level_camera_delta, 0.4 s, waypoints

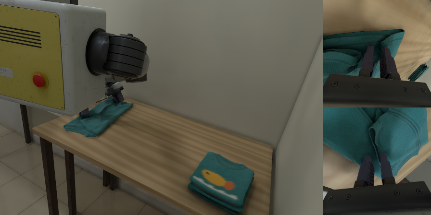R -333 497 969, 33 88 -34, 63 -48 -62, 16. L -194 504 1201, 53 83 -13, 80 -55 -25, 16. Base. Camera 533, 5 40 92, 99 -12 0

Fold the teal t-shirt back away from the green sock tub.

R510412507521477531500 L486415506520523531500 B500500500
